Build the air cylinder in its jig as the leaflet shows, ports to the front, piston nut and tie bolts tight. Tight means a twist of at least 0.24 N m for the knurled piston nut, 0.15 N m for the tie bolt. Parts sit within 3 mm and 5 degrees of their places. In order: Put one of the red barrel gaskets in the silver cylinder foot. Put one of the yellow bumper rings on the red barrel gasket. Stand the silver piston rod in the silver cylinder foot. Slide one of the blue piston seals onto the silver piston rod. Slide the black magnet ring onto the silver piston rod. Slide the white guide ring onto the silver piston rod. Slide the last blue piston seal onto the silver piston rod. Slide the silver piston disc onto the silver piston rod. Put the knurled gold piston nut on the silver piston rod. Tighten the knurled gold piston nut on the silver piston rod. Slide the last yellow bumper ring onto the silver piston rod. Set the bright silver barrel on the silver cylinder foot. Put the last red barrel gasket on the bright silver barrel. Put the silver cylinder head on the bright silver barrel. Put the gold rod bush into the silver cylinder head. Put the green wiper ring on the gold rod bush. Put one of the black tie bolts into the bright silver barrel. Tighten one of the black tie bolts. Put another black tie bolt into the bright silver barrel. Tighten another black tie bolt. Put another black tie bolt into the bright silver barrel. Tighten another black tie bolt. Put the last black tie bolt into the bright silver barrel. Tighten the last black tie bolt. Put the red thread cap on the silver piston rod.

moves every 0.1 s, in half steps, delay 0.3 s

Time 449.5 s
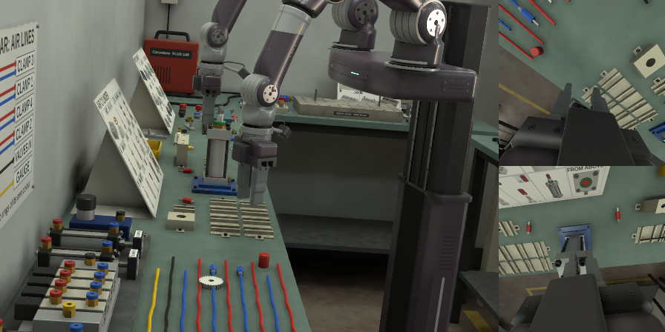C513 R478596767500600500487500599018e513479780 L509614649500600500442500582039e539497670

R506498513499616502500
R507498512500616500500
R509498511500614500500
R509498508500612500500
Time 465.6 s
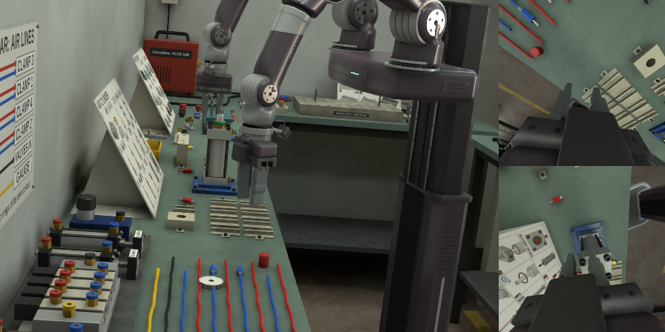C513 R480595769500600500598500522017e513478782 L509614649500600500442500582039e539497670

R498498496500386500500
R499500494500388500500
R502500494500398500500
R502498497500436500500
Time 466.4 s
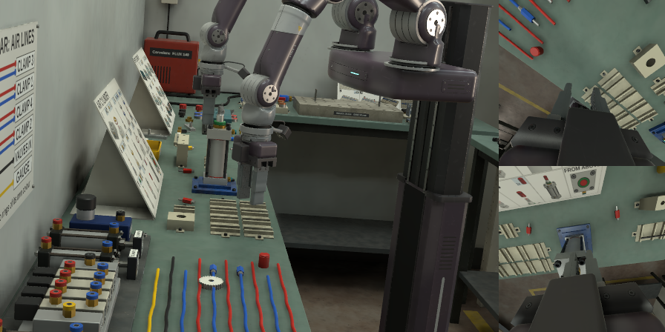C513 R478595767500600500487500599017e513479780 L509614649500600500442500582039e539497670

R507500514500616500500
R508500513500616500500
R509498511500616500500
R511498509500612500500
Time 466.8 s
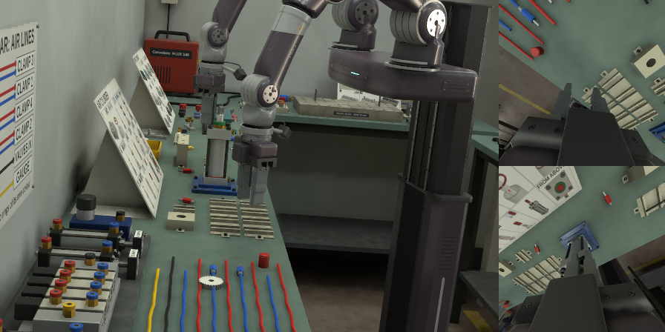C513 R479596768500600500551500586012e513479781 L509614649500600500442500582039e539497670

R512498508501602498500
R510498507501566498500
R508498506500528500500
hold
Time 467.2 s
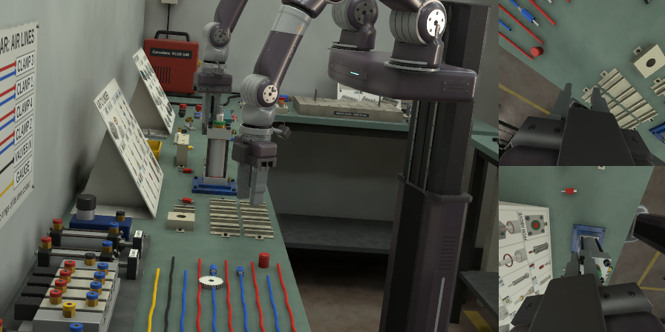C513 R480596769500600500596500527012e514478782 L509614649500600500442500582039e539497670

hold
hold
R502498504503452499515
R498498503503402499506
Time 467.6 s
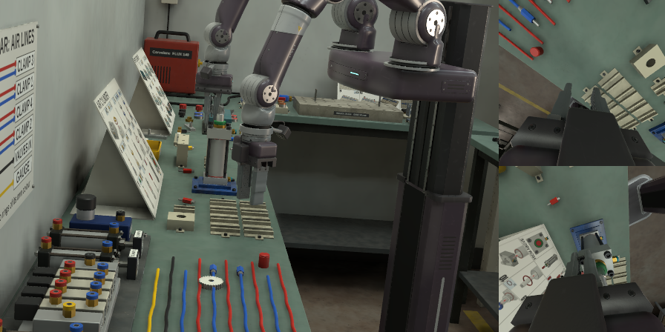C513 R480596769499600499600500496012e514478782 L509614649500600500442500582039e539497670

R493498500501388498500
R493500496501386498500
R494500494500386500500
R497498493498386499500
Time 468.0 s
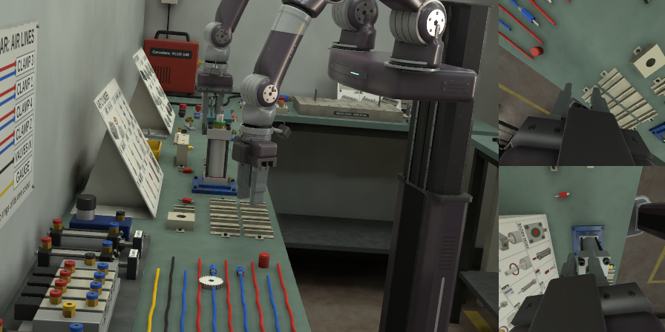C513 R480595769499600500594500533018e514478782 L509614649500600500442500582039e539497670

R500496493498388499500
R500498493500398500500
R499498497500436500500
R502498501500484500482
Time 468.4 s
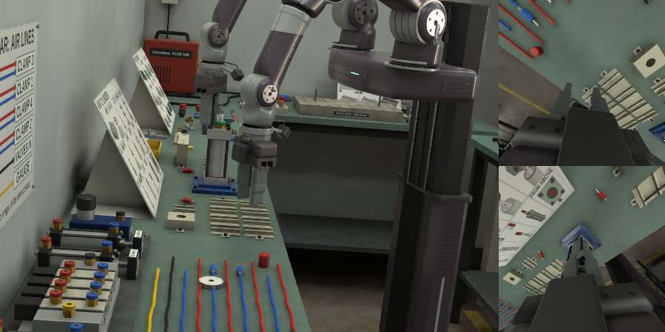C513 R478596768500600500535500594018e513479781 L509614649500600500442500582039e539497670

R503498507500544500500
R503500509500592500500
R506498513500612500500
R507498514500616500500
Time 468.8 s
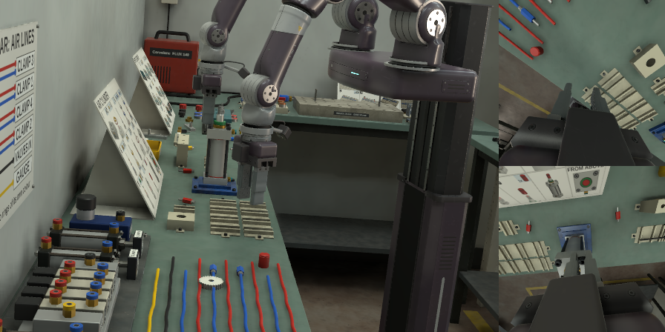C513 R478595767500600500487500599012e513479780 L509614649500600500442500582039e539497670

R508498513500616500500
R512498511502614501500
R513498509502612501500
R513500506501602498500
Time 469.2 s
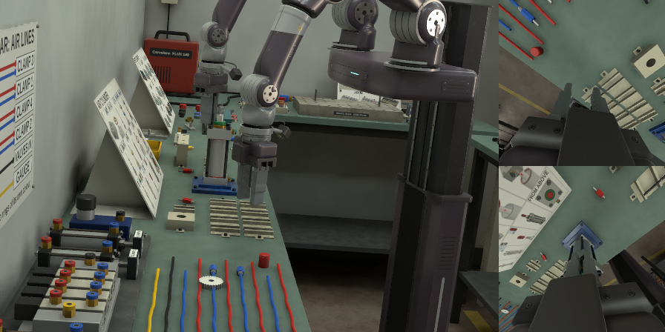C513 R479595768500600500569500572011e513478782 L509614649500600500442500582039e539497670

R510498507501564498500
R507498504500518500515
R502498504501458498507
R498498503501408498500
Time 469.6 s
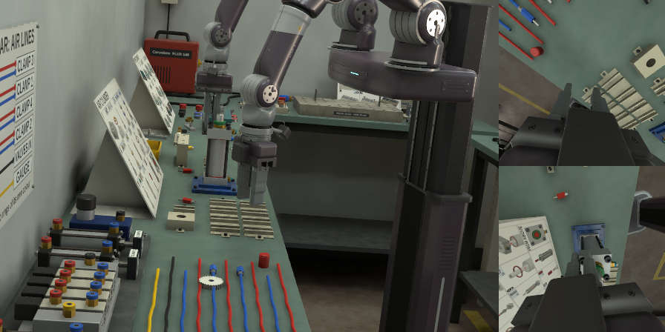C513 R480595769500600500600500502011e514478782 L509614649500600500442500582039e539497670

R493498500500390500500
R493498496500386500500
R497498493500384500500
R497498493500386500500
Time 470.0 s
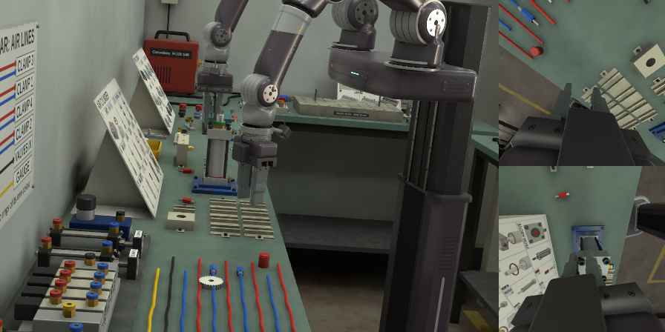C513 R480595769500600500595500533018e514478782 L509614649500600500442500582039e539497670

R499500494500390500500
R502500494500398500500
R502500497500436500500
R500500500500484500482
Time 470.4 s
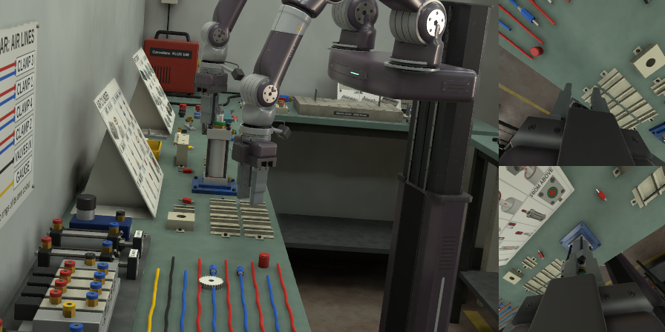C513 R478595768500600500525500597018e513479781 L509614649500600500442500582039e539497670

R501498506500542500500
R501498510500592500500
R504498512500612500500
R506498513500616500500
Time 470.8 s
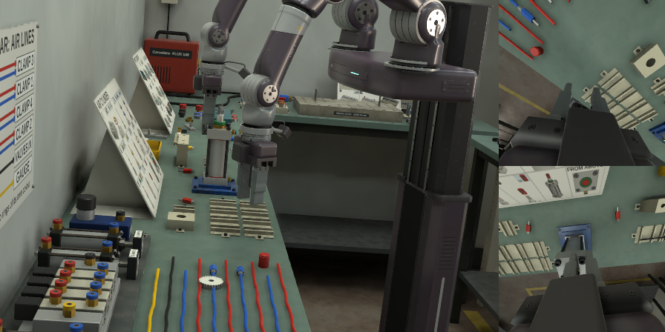C513 R478596767500600500492500600012e513479780 L509614649500600500442500582039e539497670

R508498513500618500500
R509498511500616500500
R511498509500612500500
R512498508500604500500
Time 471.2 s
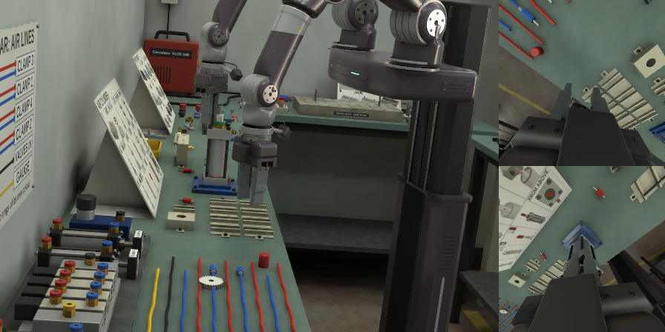C513 R479595768500600500560500580012e513479781 L509614649500600500442500582039e539497670

R510498507500568500500
R507498504501528498500
hold
hold
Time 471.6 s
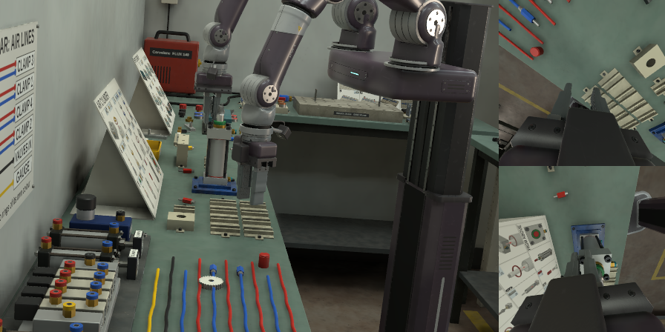C513 R480596769500600499600500502012e514478782 L509614649500600500442500582039e539497670

R501500506502452501514
R497500505502402501505
R493498500500388500500
R492498497501386498500
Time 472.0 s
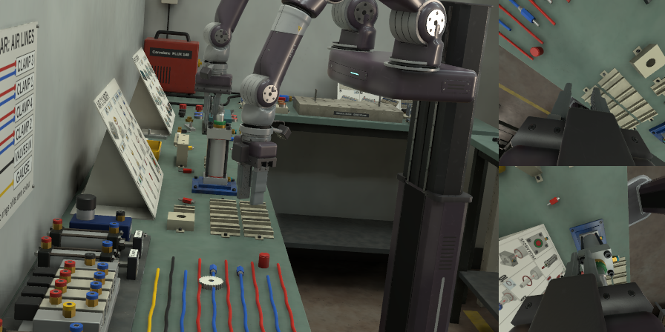C513 R480596769500600500600500496012e514478782 L509614649500600500442500582039e539497670

R494498494501386498500
R497498493498386499500
R500498493498388499500
R502498494500398500500
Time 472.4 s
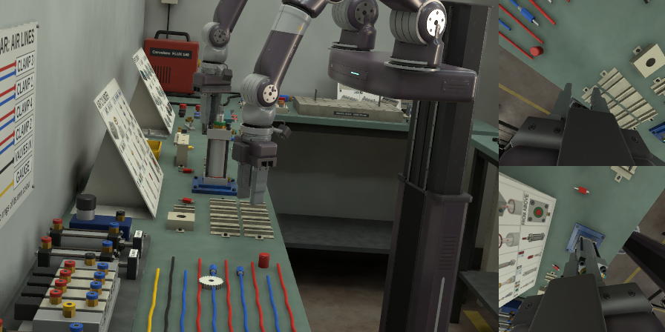C513 R479596769500600501563499577017e513479781 L509614649500600500442500582039e539497670

R501498496500436500500
R500498500500484500483
R500498507499544502500
R502500511499592502500
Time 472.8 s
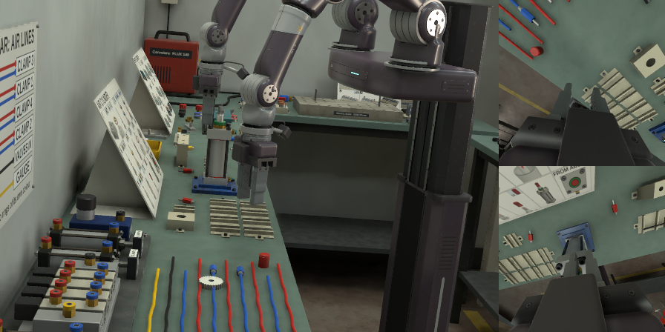C513 R478596767500600500490500599017e513479780 L509614649500600500442500582039e539497670

R504500512500612500500
R506500513500616500500
R508500513500616500500
R509500511500616500500
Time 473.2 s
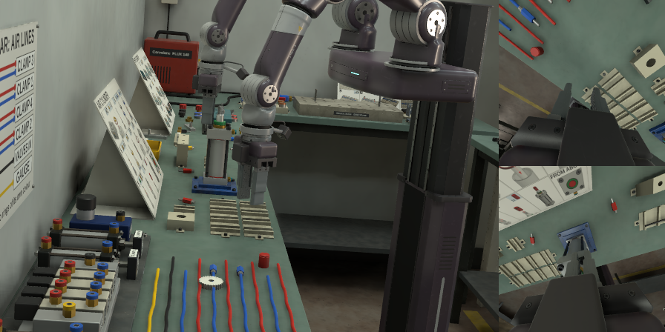C513 R478595767500600500521500598011e513479781 L509614649500600500442500582039e539497670

R511498509502612501500
R512498508503602499500
R510498507501566498500
R506498506500520500515
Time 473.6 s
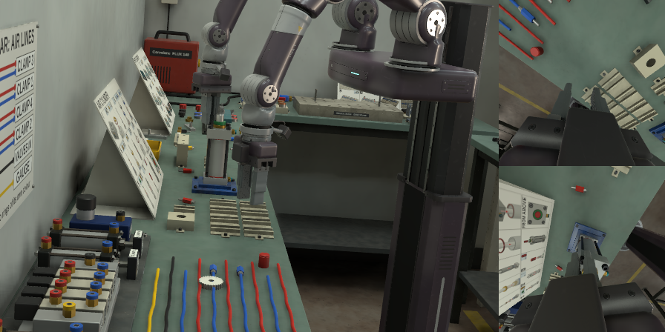C513 R479596769500600500589500546011e513478782 L509614649500600500442500582039e539497670

R501498506500460500507
R496498502500408500500
R492498497501388498500
R492498494501386498500
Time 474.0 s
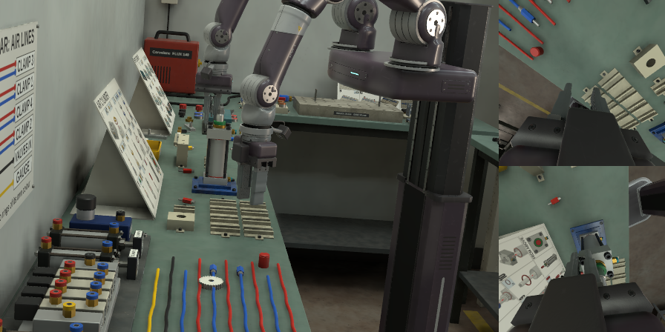C513 R480596769500600500600500504026e514478782 L509614649500600500442500582039e539497670

R494500494500386500500
R499500494500386500500
R502498494500388500500
R502498494498398499500
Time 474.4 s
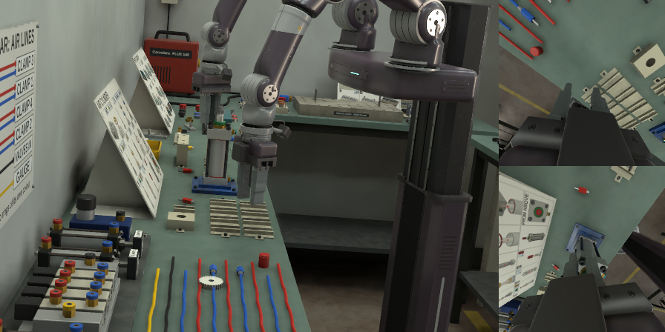C513 R478595769500600501563499577018e513479781 L509614649500600500442500582039e539497670

R502498497500436500500
R502498501500484500482
R501498506500544500500
R502498511500592500500
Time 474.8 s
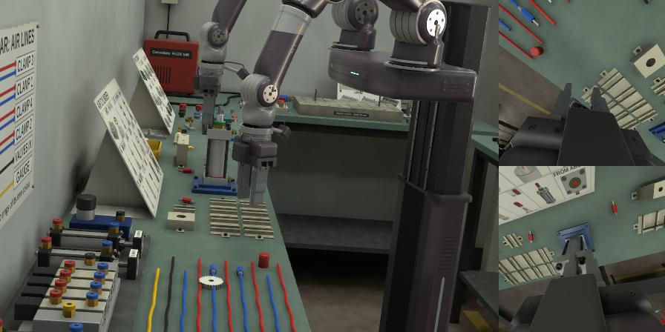C513 R478596767500600500490500599018e513479780 L509614649500600500442500582039e539497670

R504498512499612502500
R506498513499616502500
R508498513500616500500
R509498511500616500500
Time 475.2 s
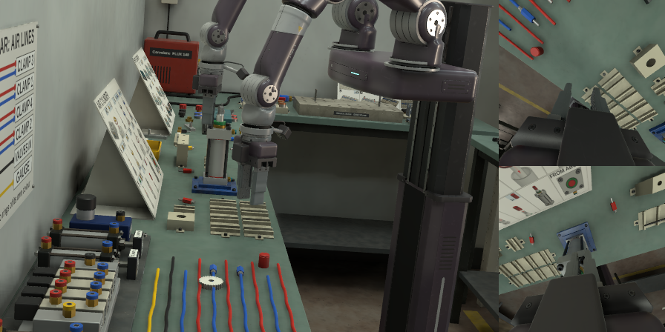C513 R478596767500600500520500598012e513479781 L509614649500600500442500582039e539497670

R512498508500612500500
R513498506501602498500
R510498507501566498500
R508498506500528500500
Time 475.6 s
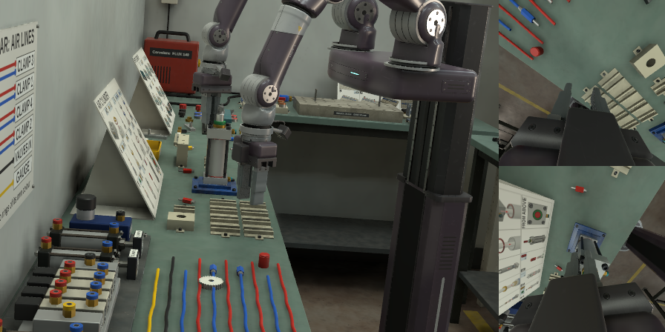C513 R479596769500600500589500546012e513478782 L509614649500600500442500582039e539497670

hold
hold
hold
R501498503501454498514
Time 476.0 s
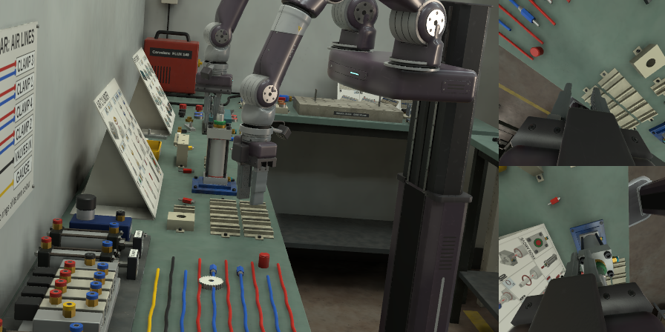C513 R480596769500600500600500497012e514477782 L509614649500600500442500582039e539497670

R496500502501408498505
R496500499501394498500
R498500496500392500500
R499500494500394500500
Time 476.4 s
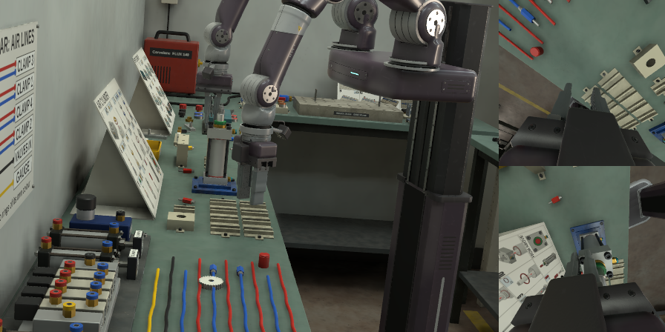C513 R480596769500600500598500521024e513478782 L509614649500600500442500582039e539497670

R503500495500398500500
R502498497500408500500
R504498498501424498500
R503500499501456498500
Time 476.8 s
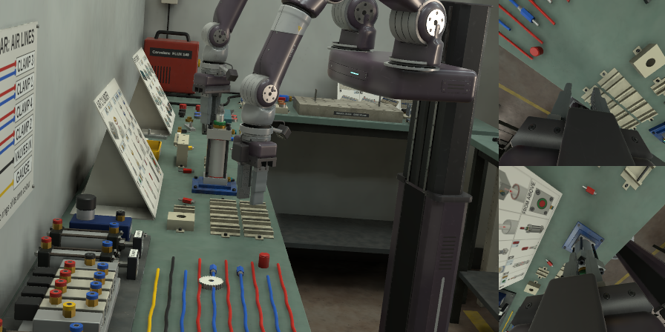C513 R479596768500600500560500580017e513478781 L509614649500600500442500582039e539497670

R502500501500488500483
R501498503499526502500
R501498506500552500500
R501498506500540500500
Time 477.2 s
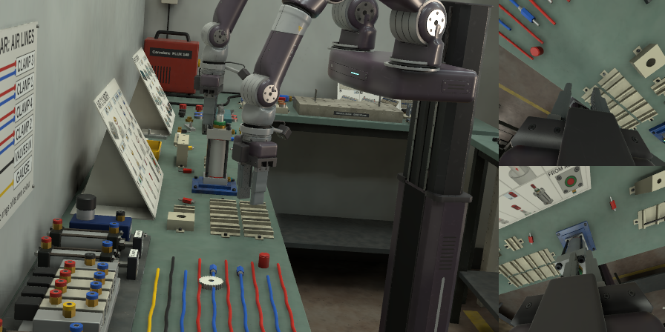C513 R479596767500600501508499600015e513479780 L509614649500600500442500582039e539497670

R501498506
hold
R501498506500502500500
R501498506500508500500
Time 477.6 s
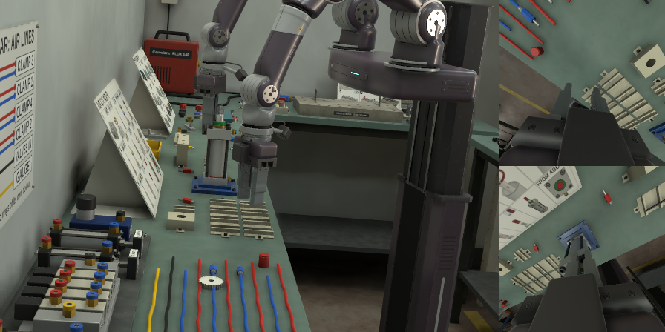C513 R479596767500600501532499595012e513479780 L509614649500600500442500582039e539497670

R503498507500540500500
R503498507500568500500
R503498507500550500500
R503498507500520500500
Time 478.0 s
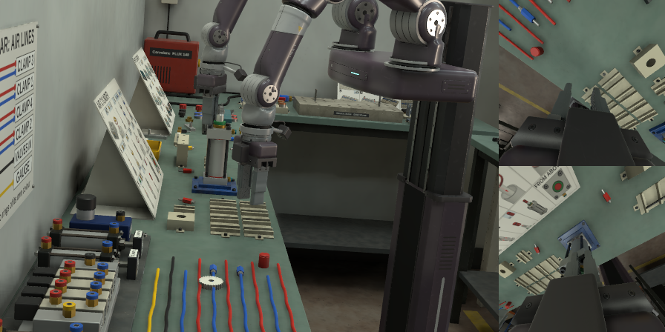C513 R479596767500600500539500592012e513479781 L509614649500600500442500582039e539497670

hold
hold
R503500507502538501500
R504500508502570501500
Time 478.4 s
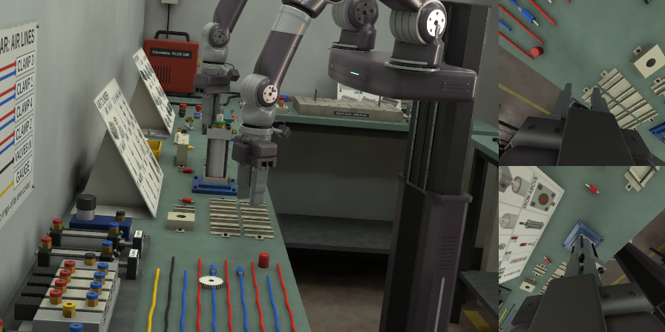C513 R479596768500600500564500577012e513478781 L509614649500600500442500582039e539497670

R504500505500552500500
R504500505
hold
hold
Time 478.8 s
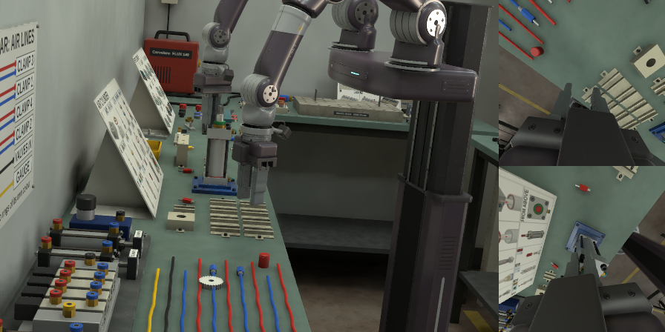C513 R480596768500600500584500554012e513478781 L509614649500600500442500582039e539497670

R506500506500540500500
R506500506500572500500
R506500506501552498500
hold
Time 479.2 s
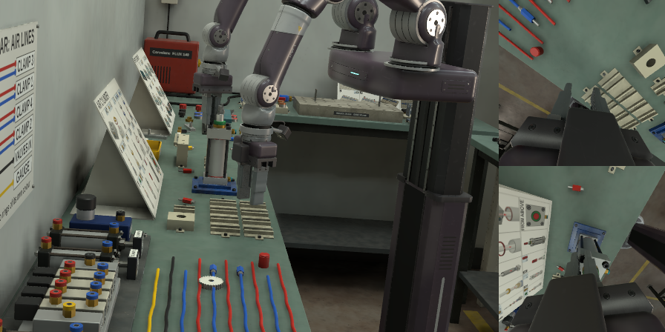C513 R480596768500600500588500547012e513478781 L509614649500600500442500582039e539497670

hold
hold
R502500504502452501514
R499500502502404501506
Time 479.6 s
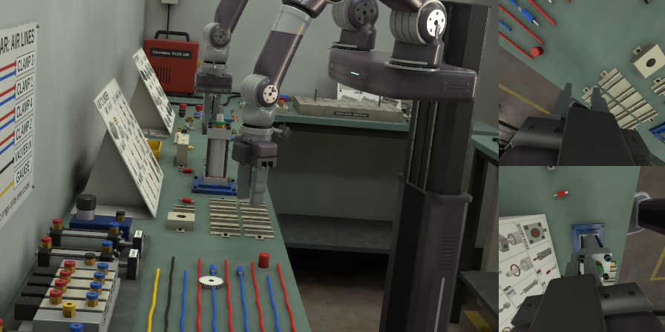C513 R480596768500600500598500518012e513478781 L509614649500600500442500582039e539497670

R497500501500388500500
R496498499500386500500
R498498496500388500500
R501498496501398498500
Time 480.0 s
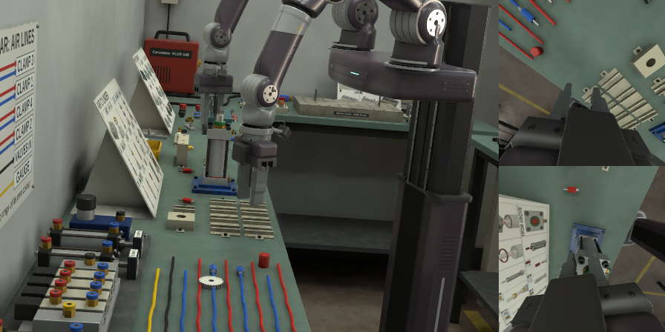C513 R480596768500600500579500561018e513478781 L509614649500600500442500582039e539497670

R501498498500436500500
R502498501500480500482
R502500504500524500500
R503500507500552500500
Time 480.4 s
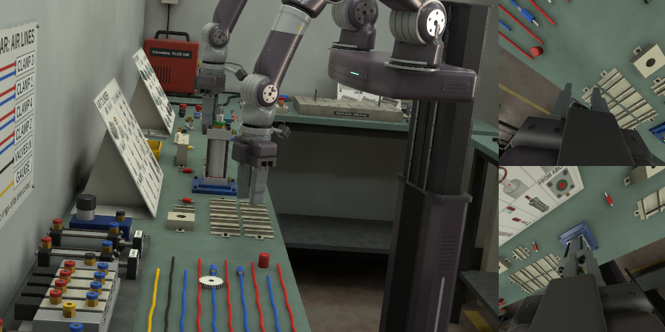C513 R479596767500600500518500598018e513479780 L509614649500600500442500582039e539497670

R502500508500542500500
hold
hold
hold
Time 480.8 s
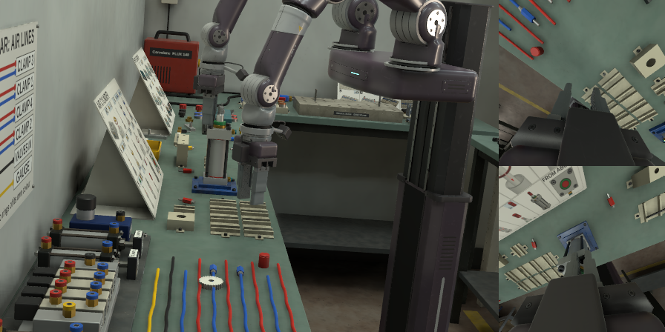C513 R479596767500600500530500595012e513479781 L509614649500600500442500582039e539497670

R503500507500540500500
R504500508500572500500
R504500508500552500500
hold
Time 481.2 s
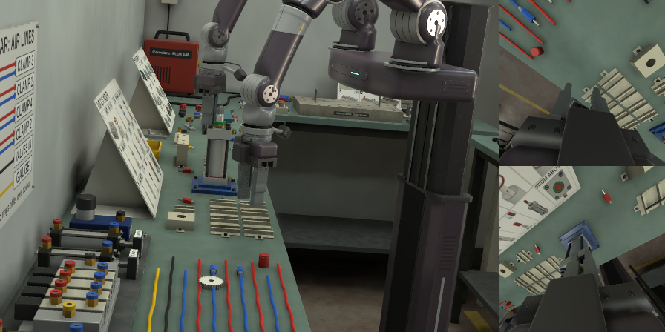C513 R479596767500600500538500593012e513479781 L509614649500600500442500582039e539497670

hold
hold
R506500506503540499500
R507500507503572499500
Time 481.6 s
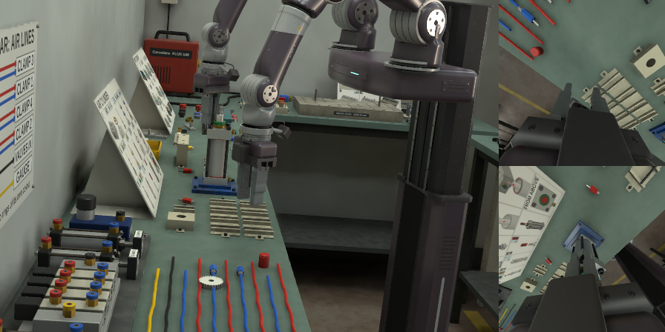C513 R479596768500600500563500577011e513478781 L509614649500600500442500582039e539497670

R506500506500552500500
R504500505500520500500
R504500505
hold
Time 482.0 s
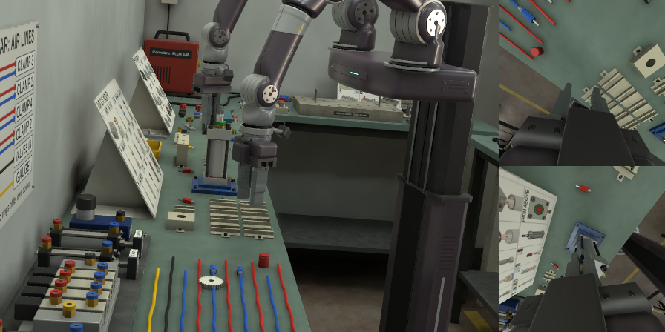C513 R479596768500600500582500558011e513478781 L509614649500600500442500582039e539497670

R504500505500508500500
R506500506500540500500
R508500506500570500500
R508500506500552500500
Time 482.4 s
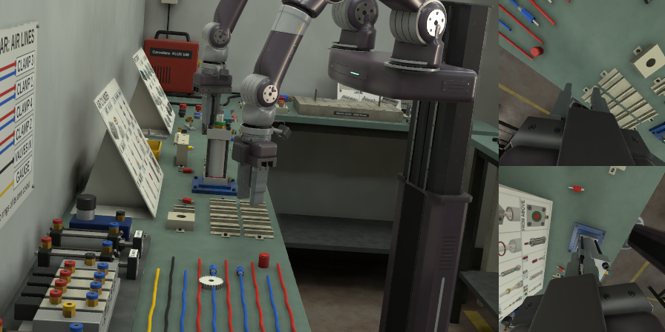C513 R479596768500600500586500551011e513478781 L509614649500600500442500582039e539497670

R505500503501520498500
R505500503
hold
R505500503500494500515
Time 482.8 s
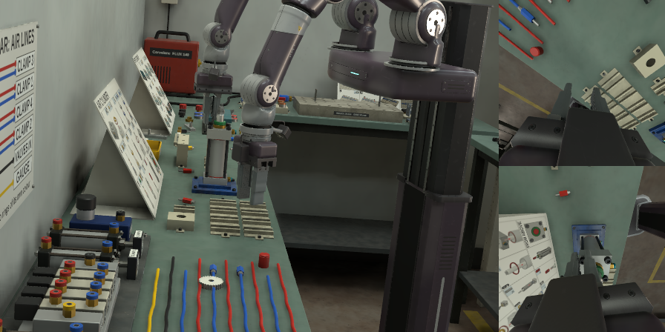C513 R480596769499600500598501519012e513478781 L509614649500600500442500582039e539497670

R503500502500452500505
R498498499500408500500
R497498498500390500500
R498500496498386499500
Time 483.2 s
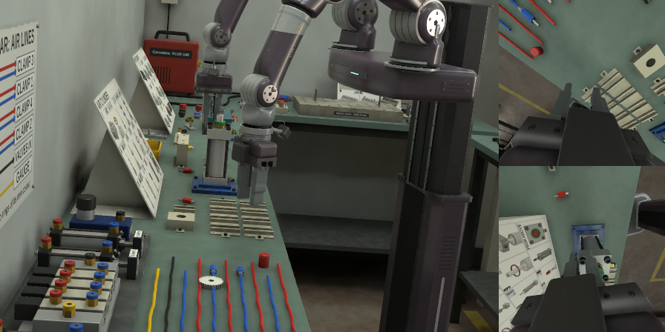C513 R480596769500600501597500526027e513478781 L509614649500600500442500582039e539497670

R501498496498388499500
R501496496500400500500
R501498498500436500500
R502500501500482500483
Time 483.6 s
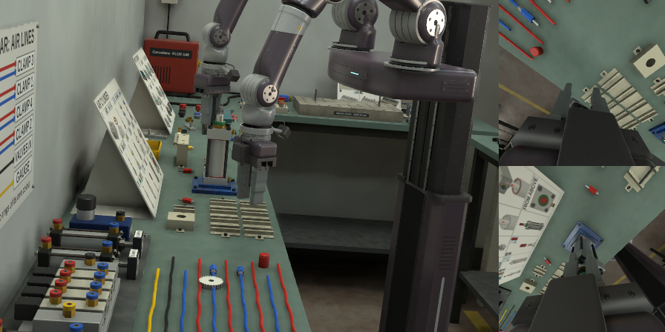C513 R479596768500600500555500584017e513479781 L509614649500600500442500582039e539497670

R501500506500542500500
R502498508500592500500
R505500511500614500500
R508500510500618500500
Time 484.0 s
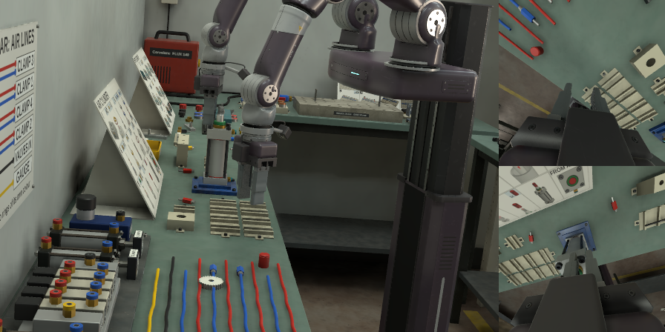C513 R479596767500600500509500600012e513479780 L509614649500600500442500582039e539497670

R509500508500614500500
R509500508501602498500
R508500506501566498500
R505500503500522500514
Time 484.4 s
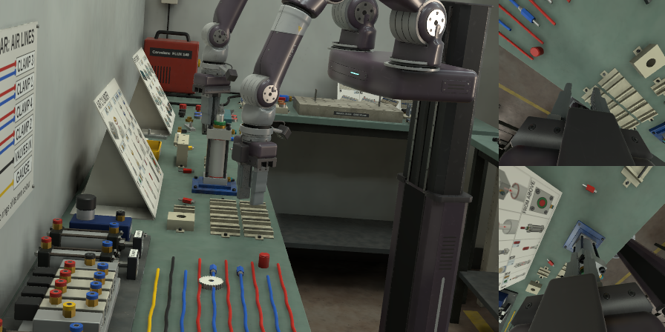C513 R479596768500600500583500556011e513478781 L509614649500600500442500582039e539497670

R503500502500462500505
R500498500500410500500
R497498498500390500500
R497498498500388500500
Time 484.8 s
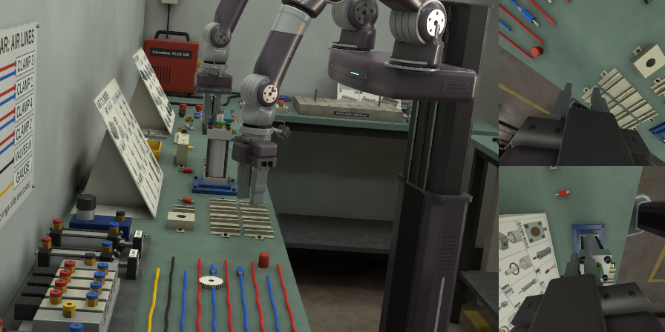C513 R480596769500600500597500526026e513478781 L509614649500600500442500582039e539497670

R499498497500388500500
R501498498500398500500
R500498500500436500500
R502498501500482500483
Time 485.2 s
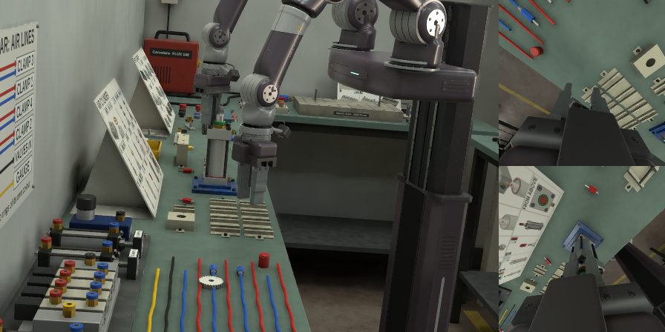C513 R479596768500600500555500583017e513478781 L509614649500600500442500582039e539497670

R502498504500542500500
R504500508500594500500
R505500511500614500500
R507500512500616500500
